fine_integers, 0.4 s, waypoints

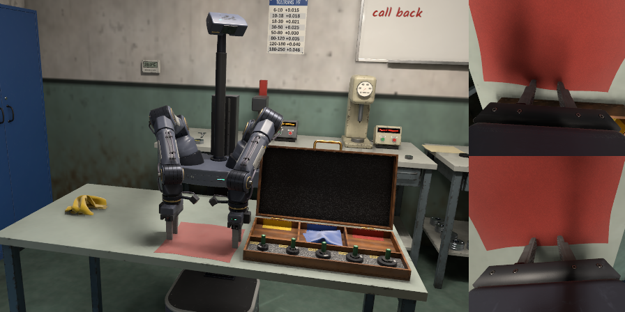R 623 -18 13, 0 0 -100, 100 -1 0, 42. L 626 221 13, 0 0 -100, -100 2 0, 42. Base. Camera 1863 431 636, -95 -18 -24, -19 98 3
62270,-1818,1333,22314,22076,23,4162,62641,22085,1329,-21986,22375,16,4181,0,0,0

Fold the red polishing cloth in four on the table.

62244,-1871,870,22325,22087,-2,3566,62619,22120,857,-22099,22287,12,3581,-4,-15,-1
